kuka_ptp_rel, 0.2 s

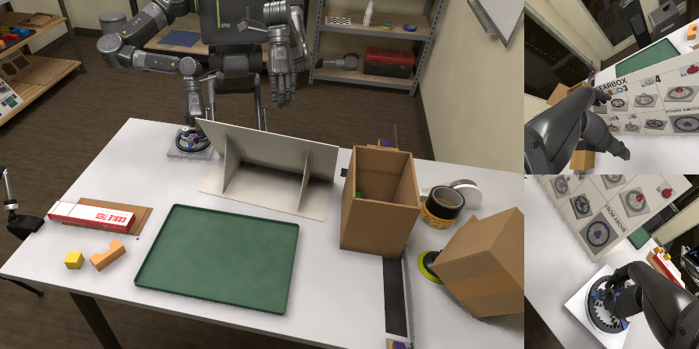R joints 64 49 -81 121 31 -76 74, 449 -158 67, -1 1 -100, 100 4 -1, 16, tips 14 32 124, 24 63 125, 6 62 124, -10 42 56, -22 42 51. L joints 70 -1 -22 79 10 -107 23, 621 82 305, 0 0 -100, -100 0 0, 96, tips 15 12 123, 21 -106 124, 4 -106 125, -13 -107 122, -28 -104 102. Torso joints 259. Base. Camera 1589 -76 871, -73 10 -67, 11 99 2

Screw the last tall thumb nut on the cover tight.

R: PTP_REL {A1 -2.16, A2 -6.93, A3 2.51, A4 -2.37, A5 -2.79, A6 -16.28, A7 15.47}
R: GRIP(0.9)
L: PTP_REL {A1 0.03, A2 -0.03, A3 -0.02, A4 -0.11, A5 -0.01, A6 0.06, A7 0.00}
